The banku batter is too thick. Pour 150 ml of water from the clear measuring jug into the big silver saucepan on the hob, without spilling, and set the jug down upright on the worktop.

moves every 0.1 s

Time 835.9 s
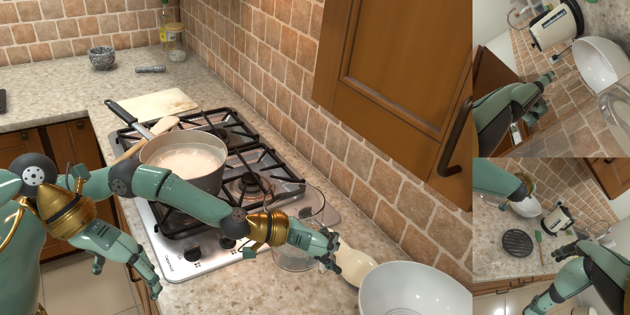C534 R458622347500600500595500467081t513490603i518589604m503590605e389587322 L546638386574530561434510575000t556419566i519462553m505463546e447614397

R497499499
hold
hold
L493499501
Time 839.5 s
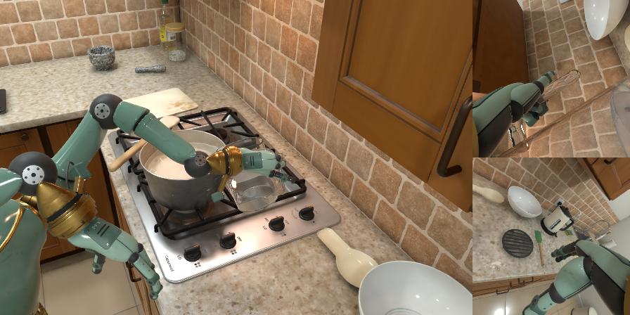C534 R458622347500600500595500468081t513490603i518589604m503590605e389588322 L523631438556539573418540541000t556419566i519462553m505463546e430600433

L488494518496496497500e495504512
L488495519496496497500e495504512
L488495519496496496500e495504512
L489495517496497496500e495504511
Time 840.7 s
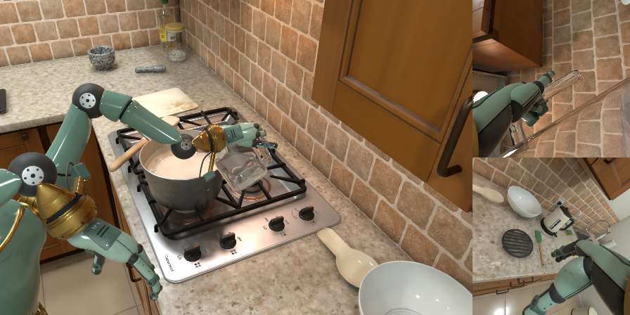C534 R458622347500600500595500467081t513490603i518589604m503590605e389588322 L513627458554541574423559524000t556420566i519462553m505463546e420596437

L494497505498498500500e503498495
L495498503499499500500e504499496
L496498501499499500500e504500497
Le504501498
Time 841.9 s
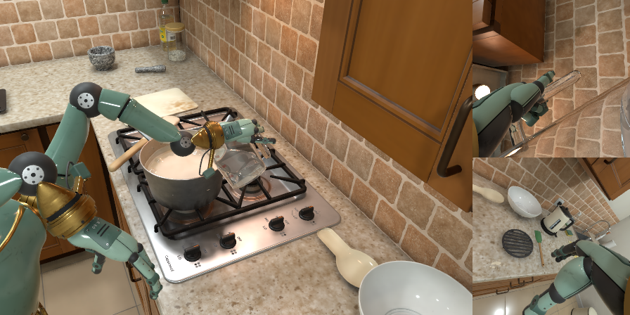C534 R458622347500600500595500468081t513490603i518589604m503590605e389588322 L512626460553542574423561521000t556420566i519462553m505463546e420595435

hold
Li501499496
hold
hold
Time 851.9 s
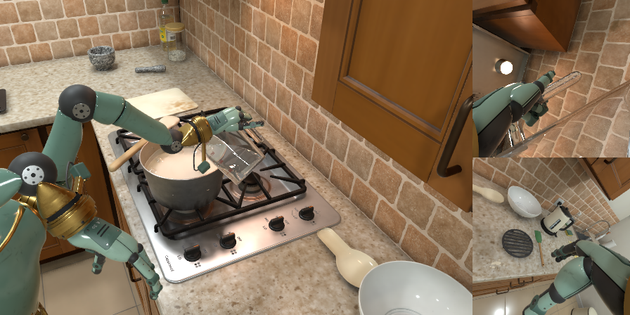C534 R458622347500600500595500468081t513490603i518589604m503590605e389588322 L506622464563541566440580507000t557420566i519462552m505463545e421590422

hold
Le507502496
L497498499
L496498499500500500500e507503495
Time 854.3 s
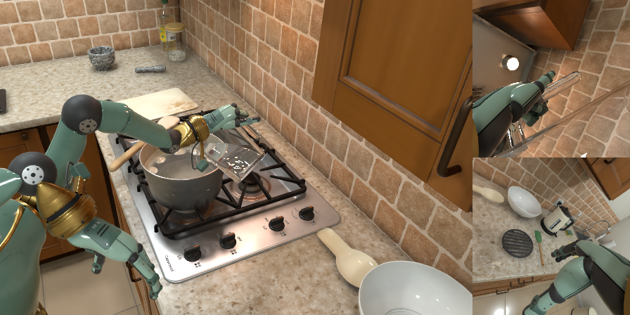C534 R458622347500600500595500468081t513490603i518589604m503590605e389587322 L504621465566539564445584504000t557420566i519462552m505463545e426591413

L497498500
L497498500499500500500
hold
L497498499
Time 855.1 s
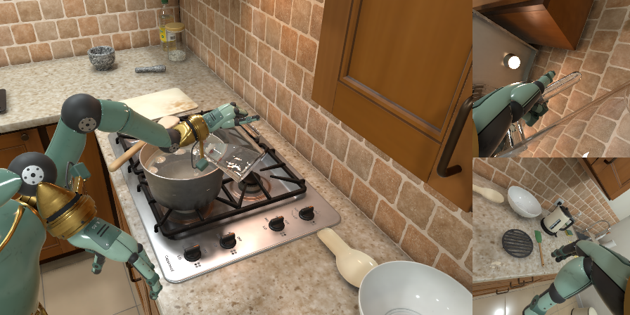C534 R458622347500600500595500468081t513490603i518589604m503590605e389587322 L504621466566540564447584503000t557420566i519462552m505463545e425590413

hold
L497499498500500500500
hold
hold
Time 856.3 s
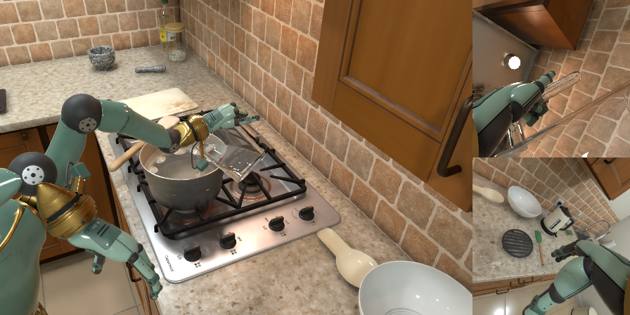C534 R458622347500600500595500468081t513490603i518589604m503590605e389587322 L504621466566539564447585503000t557420566i519462552m505463545e425591413

hold
hold
hold
hold
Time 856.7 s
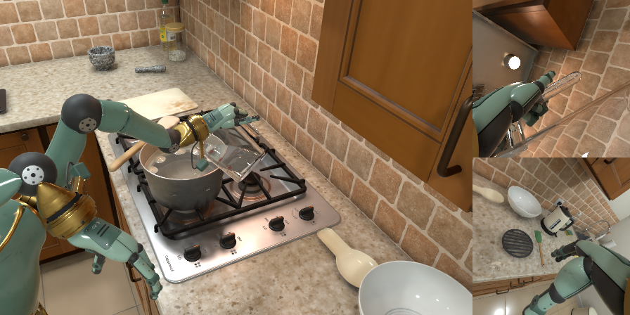C534 R458622347500600500595500468081t513490603i518589604m503590605e389587322 L504621466566539564447585503000t557420566i519462552m505463545e425591413

hold
hold
hold
hold
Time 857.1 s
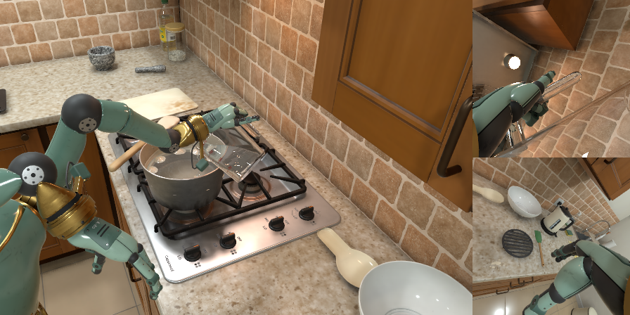C534 R458622347500600500595500468081t513490603i518589604m503590605e389587322 L504621466566539564447585503000t557420566i519462552m505463545e425591413

hold
hold
hold
L497498499
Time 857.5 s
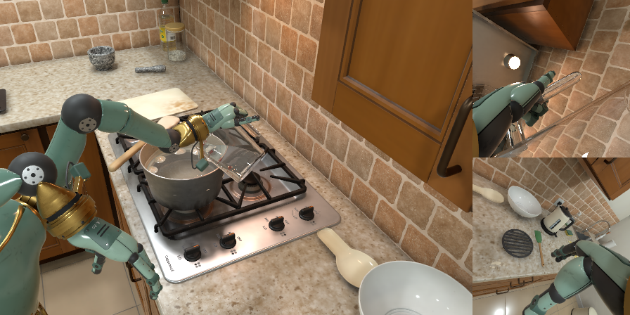C534 R458622347500600500595500468081t513490603i518589604m503590605e389587322 L504621466566539564447585503000t557420566i519462552m505463545e425591413

hold
L497498499499500499500
L497498499e506504497
L497498499e507505494
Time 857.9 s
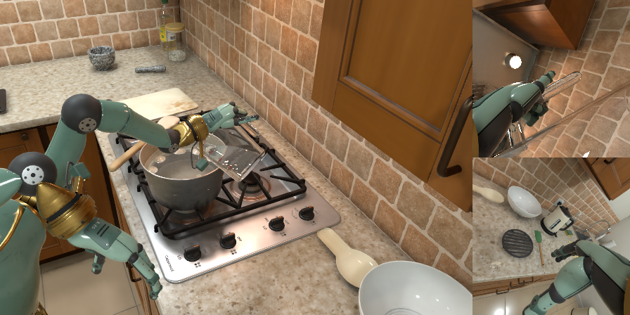C534 R458622347500600500595500468081t513490603i518589604m503590605e389588322 L503620466567539564448585503000t557420566i519462552m505463545e426591413

L497498499499500499500e507504496
L496497499
hold
L496498500
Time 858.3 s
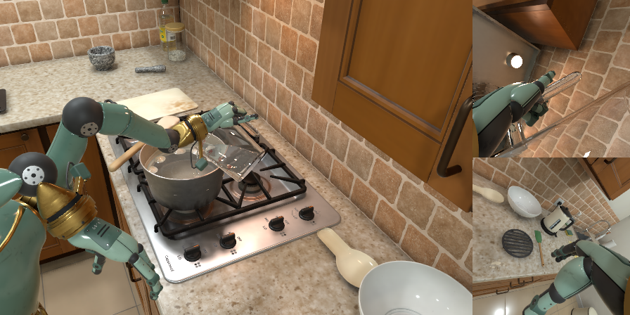C534 R458622347500600500595500468081t513490603i518589604m503590605e389588322 L503620466567539563449586502000t557420566i519462552m505463545e426591411

L497498500499499499500
hold
L498498499
hold
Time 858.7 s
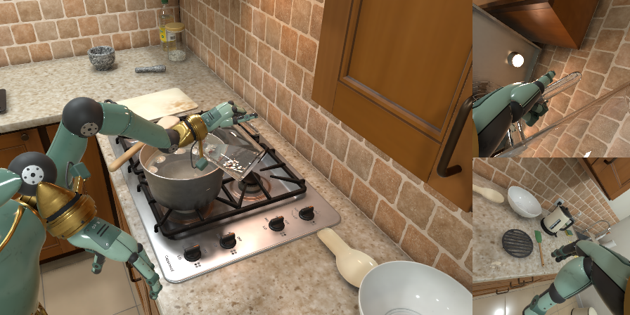C534 R458622347500600500595500468081t513490603i518589604m503590605e389588322 L503620466567538564450586501000t557420566i519462552m505463545e426591411

hold
hold
hold
hold
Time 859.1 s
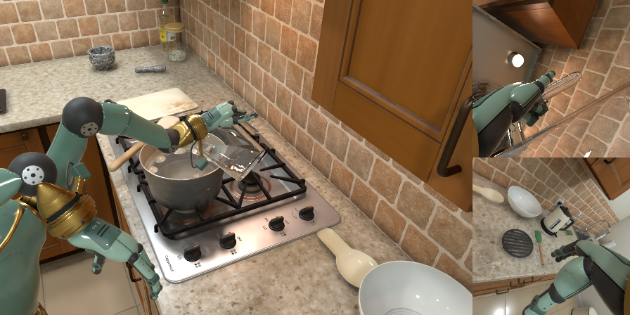C534 R458622347500600500595500468081t513490603i518589604m503590605e389588322 L503620466567538564450586501000t557420566i519462552m505463545e426591411

hold
hold
hold
hold
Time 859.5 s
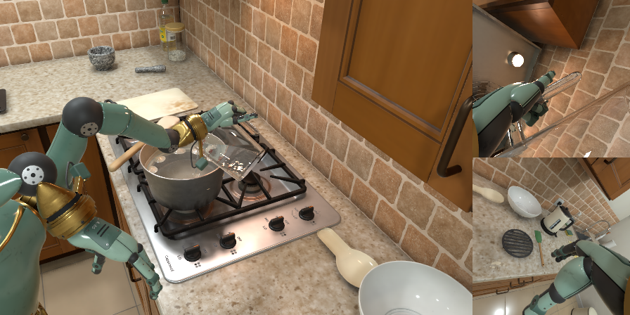C534 R458622347500600500595500468081t513490603i518589604m503590605e389588322 L503620466567538564449586501000t557420566i519462552m505463545e426591411

hold
hold
hold
hold
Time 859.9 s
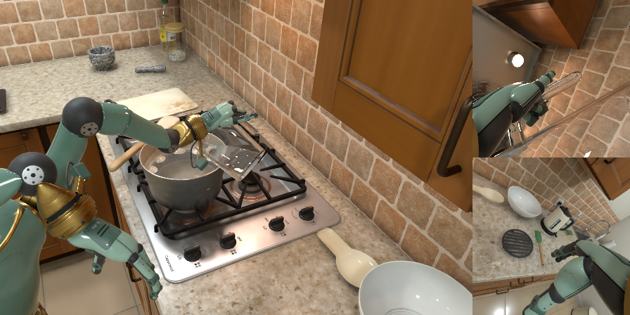C534 R458622347500600500595500468081t513490603i518589604m503590605e389588322 L503620466567538564449586501000t557420566i519462552m505463545e426591411

hold
hold
hold
hold
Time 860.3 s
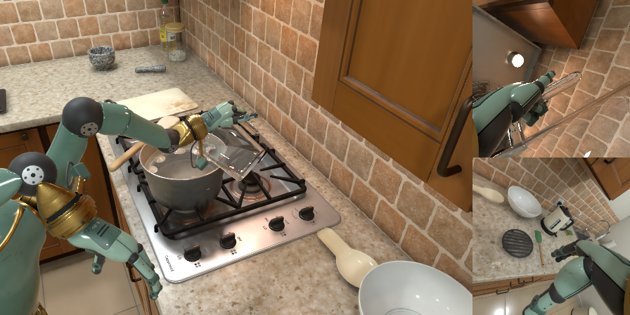C534 R458622347500600500595500468081t513490603i518589604m503590605e389588322 L503620466567538564449586501000t557420566i519462552m505463545e426591411

hold
hold
hold
hold
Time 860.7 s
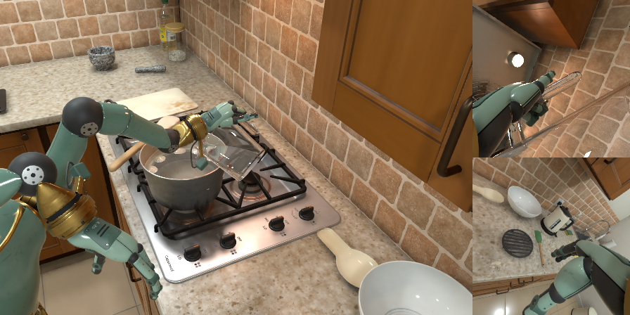C534 R458622347500600500595500468081t513490603i518589604m503590605e389588322 L503620466567538564449586501000t557420566i519462552m505463545e426591411

hold
hold
hold
hold
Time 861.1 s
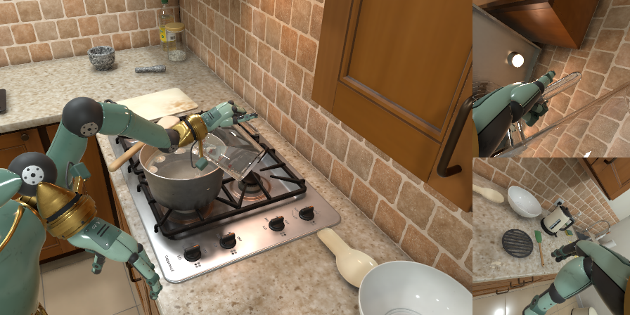C534 R458622347500600500595500468081t513490603i518589604m503590605e389588322 L503620466567538564449586501000t557420566i519462552m505463545e426591411

hold
hold
hold
hold
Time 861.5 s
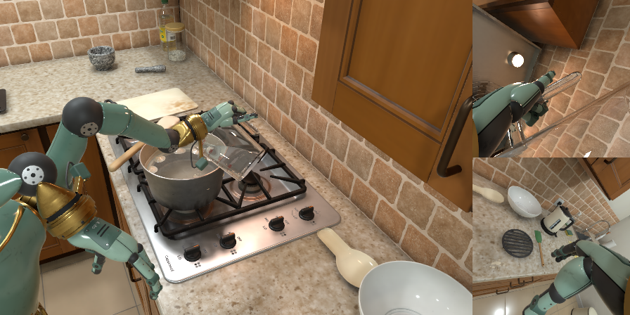C534 R458622347500600500595500468081t513490603i518589604m503590605e389588322 L503620466567538564449586501000t557420566i519462552m505463545e426591411

hold
hold
hold
hold
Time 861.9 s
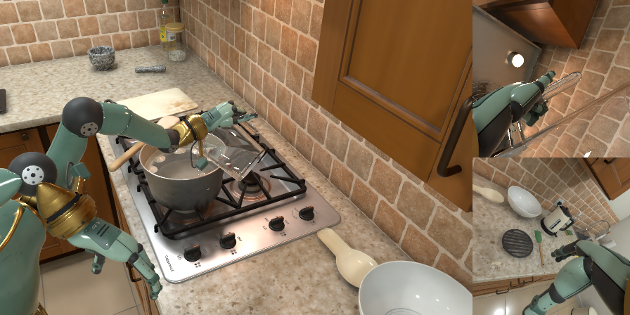C534 R458622347500600500595500468081t513490603i518589604m503590605e389588322 L503620466567538564449586501000t557420566i519462552m505463545e426591411

hold
hold
hold
hold
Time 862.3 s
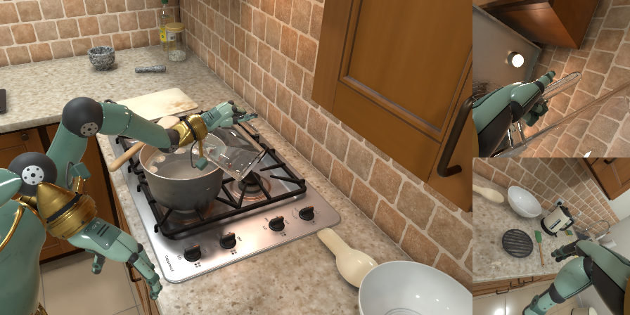C534 R458622347500600500595500468081t513490603i518589604m503590605e389588322 L503620466567538564449586501000t557420566i519462552m505463545e426591411

hold
hold
hold
hold
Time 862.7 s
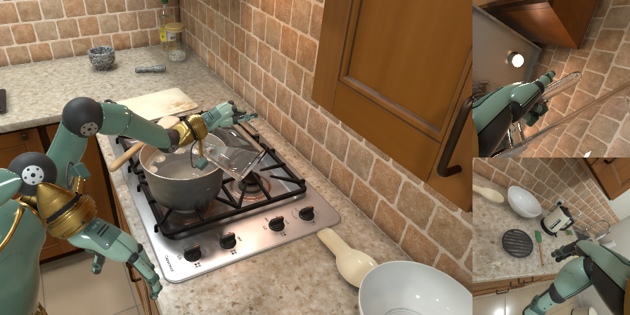C534 R458622347500600500595500468081t513490603i518589604m503590605e389588322 L503620466567538564449586501000t557420566i519462552m505463545e426591411

hold
hold
hold
hold
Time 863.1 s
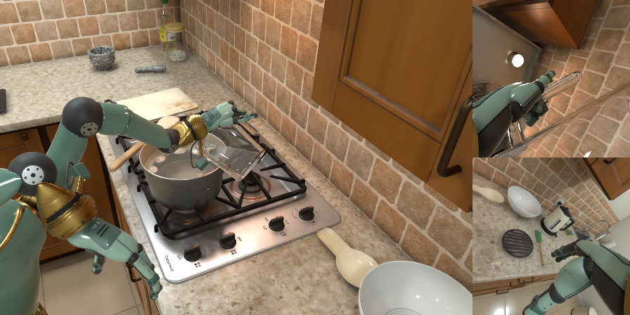C534 R458622347500600500595500468081t513490603i518589604m503590605e389588322 L503620466567538564449586501000t557420566i519462552m505463545e426591411

hold
hold
hold
hold
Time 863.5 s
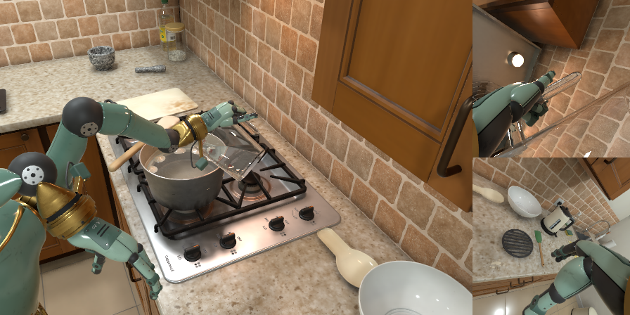C534 R458622347500600500595500468081t513490603i518589604m503590605e389588322 L503620466567538564449586501000t557420566i519462552m505463545e426591411

hold
L499500498500501501500
L500500497501501502500
L501500497501500503500
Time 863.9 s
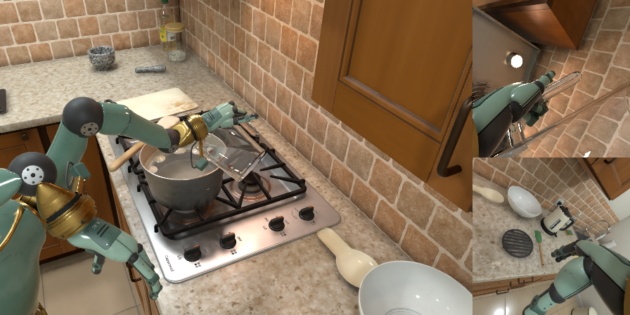C534 R458622347500600500595500468081t513490603i518589604m503590605e389588322 L503620466567539564448586502000t557420566i519462552m505463545e427591411

L501500497502500503500
L501501496502500504500
L501501496502500504500
L502501496502500504500
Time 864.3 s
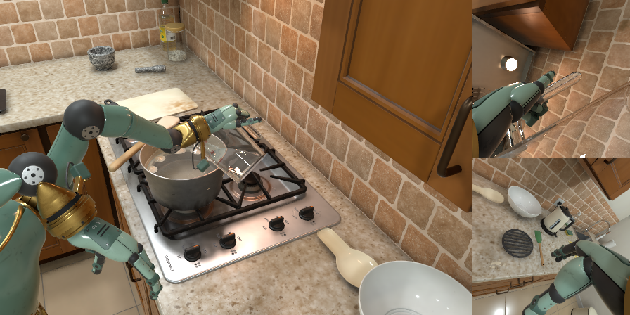C534 R458622347500600500595500468081t513490603i518589604m503590605e389588322 L505621465565540565444583505000t557420566i519462552m505463545e427592409

L502501496502500504500
L502501496502500504500
L502502496503500505500
L502502496503500505500
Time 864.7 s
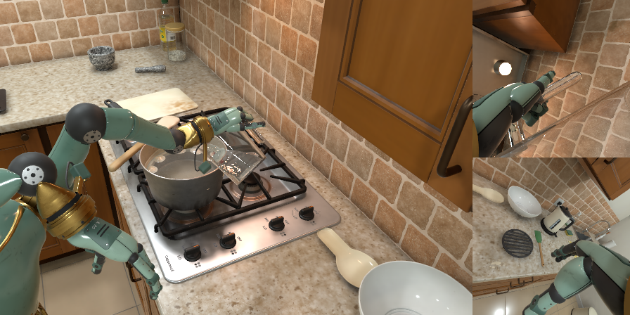C534 R458622347500600500595500468081t513490603i518589604m503590605e389588322 L507622464562541567439579508000t557420566i519462552m505463545e429593408

L502502496503500505500
L502502496502500505500
L502502496502500505500
L502502495503500505500
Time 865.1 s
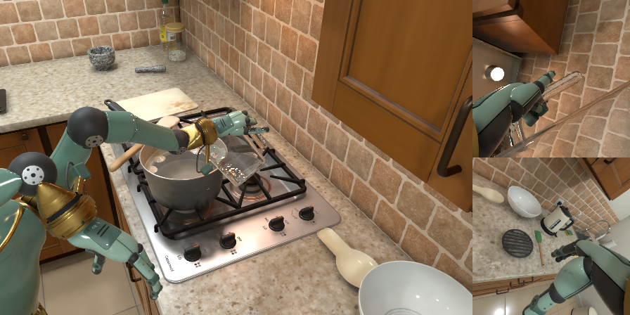C534 R458622347500600500595500468081t513490603i518589604m503590605e389588322 L509624462559543569433574511000t557420566i519462552m505463545e430593406

L501502496503500505500
L501502497502500505500
L501502497502500505500
L501502496503500505500i500499496
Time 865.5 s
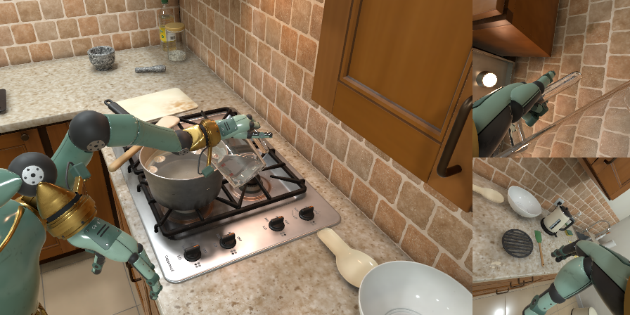C534 R458622347500600500595500468081t513490603i518589604m503590605e389588322 L510625461555544570428568514000t557420566i519462552m505463545e431594404

L501501496503501504500
L500501497502500504500
L500502498501500504500
L499502498501500503500
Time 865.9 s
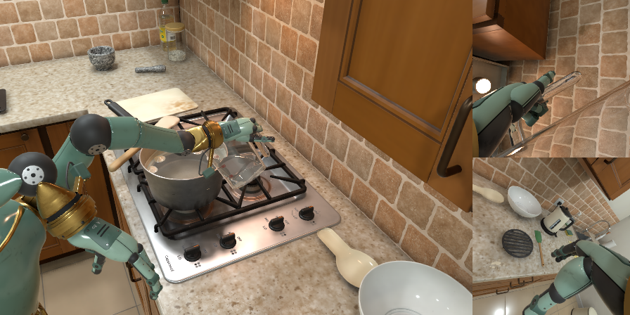C534 R458622347500600500595500468081t513490603i518589604m503590605e389588322 L511627461553545572424563517000t557420566i519462552m505463545e432595403

L499501499501500502500
L499500499501500502500
hold
hold
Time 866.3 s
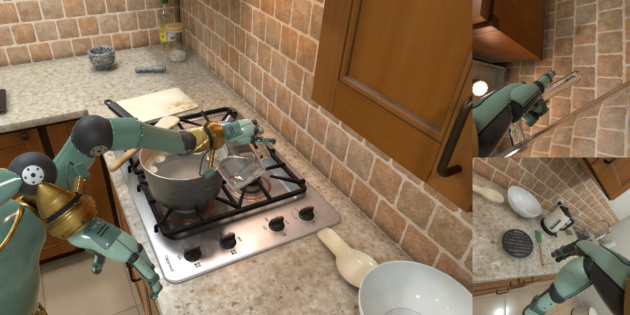C534 R458622347500600500595500468081t513490603i518589604m503590605e389588322 L512627461552545573423561518000t557420566i519462551m505463545e432596403

L498499498
L498499497500500501500
L500500495500501502500
L501501493501501502500
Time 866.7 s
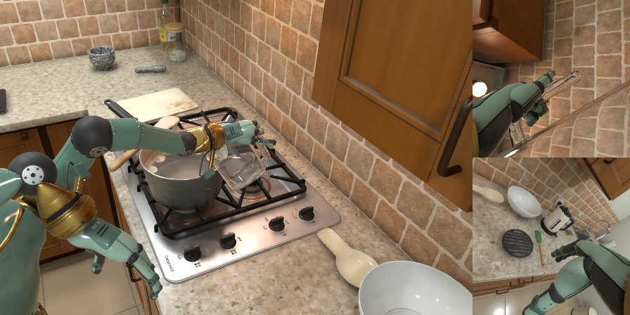C534 R458622347500600500595500468081t513490603i518589604m503590605e389588322 L512628460552545572422560518000t557420566i519462551m505463545e433596402

L502502491502501503500
L503503490502502503500
L504504488502503503500
L505504487502503504500
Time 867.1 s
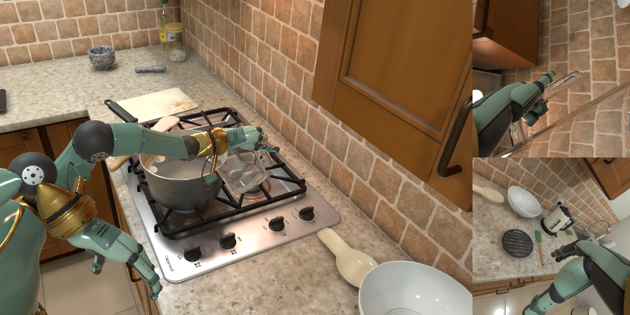C534 R458622347500600500595500468081t513490603i518589604m503590605e389588322 L514630456552545573421557522000t557420566i519462551m505463545e434597400

L505504486502502505500
L505505484503502505500
L505506482503503505500
L506507481503504505500
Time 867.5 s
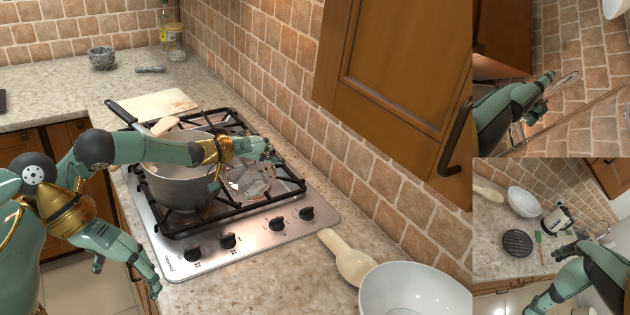C534 R458622347500600500595500468081t513490603i518589604m503590605e389588322 L518632450552545573418550527000t557420566i519462551m505463545e435599396

L506507481504504505500
L507508481504504506500
L507508479504504506500
L507508478505504506500
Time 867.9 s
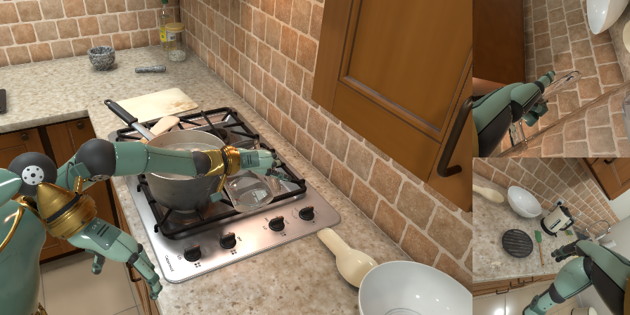C534 R458622347500600500595500468081t513490603i518589604m503590605e389588322 L522636441553545572416542535000t557420566i519462551m505463545e436602392

L507509478505504506500
L508509478505505506500
L507509478505505506500
L506509478505505506500
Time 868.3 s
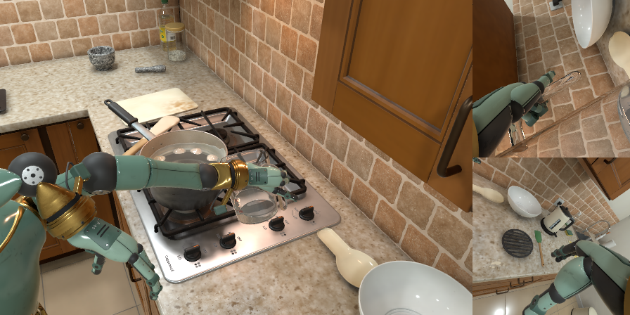C534 R458622347500600500595500468081t513490603i518589604m503590605e389588322 L526641432554543572416532543000t557420566i519462551m505463545e438606388

L506509477505505506500
L507509477505504505500
L507509478505504505500
L506510478506505506500
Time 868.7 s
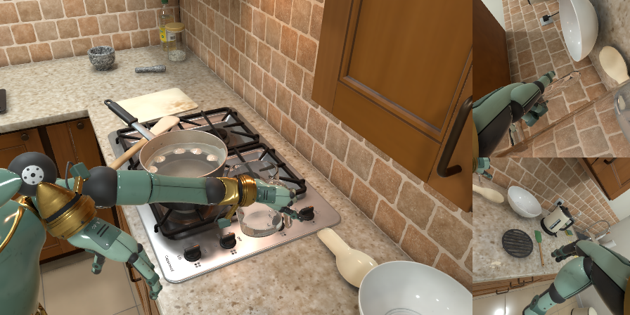C534 R458622347500600500595500468081t513490603i518589604m503590605e389588322 L530645423555542572417522551000t557420566i519462551m505463545e439610384

L505509478506505505500
L505508479505505505500
L505507479505505505500
L505507479505505504500
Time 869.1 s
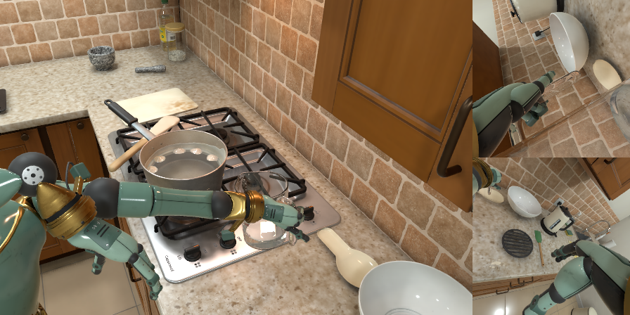C534 R458622347500600500595500468081t513490603i518589604m503590605e389588322 L534649414557540572419512558000t557420566i519462551m505463545e440614381

L505507480505505504500
L505506481505505504500
L505506481504505504500
L504506481504505503500
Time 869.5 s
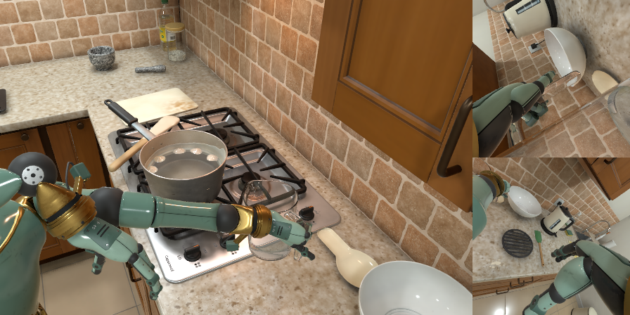C534 R458622347500600500595500468081t513490603i518589604m503590605e389588322 L537653405560538570423504564000t557420566i519462551m505463545e442618380

L504505482504504503500
L504503483504504503500
L503503483503504502500
L503503484502504502500
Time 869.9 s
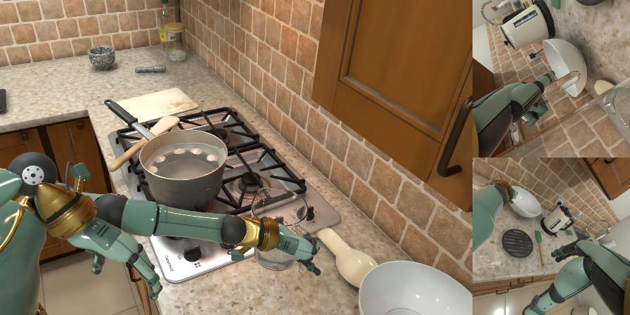C534 R458622347500600500595500468081t513490603i518589604m503590605e389588322 L541655398563536568427498568000t557420566i519462551m505463545e443621380

L503501484502504502500
L503500485501504501500
L502500486501504501500
L501500487501503501500
